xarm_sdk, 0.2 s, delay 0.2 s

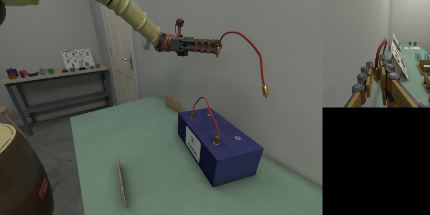R 834 34 388, 37 -93 -4, -93 -37 0, 11. Base. Camera 446 -439 433, 31 85 -43, 93 -36 -4
arm.set_servo_cartesian([834.4, 34.0, 387.9, -176.8, -87.7, -71.5])
arm.set_gripper_position(72)
base.move(0.0, 0.0, 0.0)

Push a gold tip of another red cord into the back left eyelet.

arm.set_servo_cartesian([834.5, 34.3, 387.5, -177.6, -87.7, -70.7])
arm.set_gripper_position(39)
